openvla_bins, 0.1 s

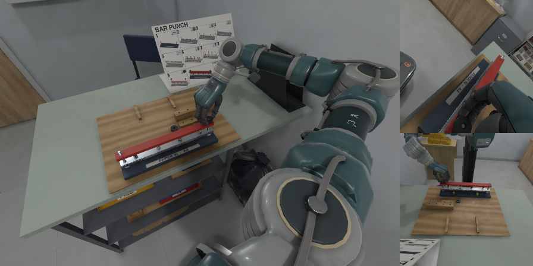R 33 -53 621, 1 65 76, -77 49 -41, 22, tips 14 29 124, 24 66 125, 6 66 125, -10 40 64, -21 40 57. Base. Camera 1348, 0 -65 -76

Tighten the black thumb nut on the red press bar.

128 128 128 127 155 160 17 128 130 128 128 127 128 128 127 128 128 128 127 129 129 127 128 128 128
